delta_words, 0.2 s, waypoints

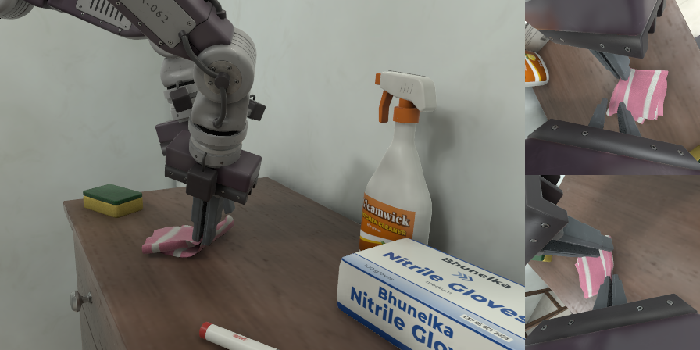R -74 259 629, -14 91 39, 94 24 -24, 4. L -62 244 698, 26 96 -6, -94 27 20, 24. Camera 1149, 1 26 96, 100 -3 0

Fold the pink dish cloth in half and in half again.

R right 0 open 1 L left 13 up 10 away 7 ccw 7 tipleft 3 open 5
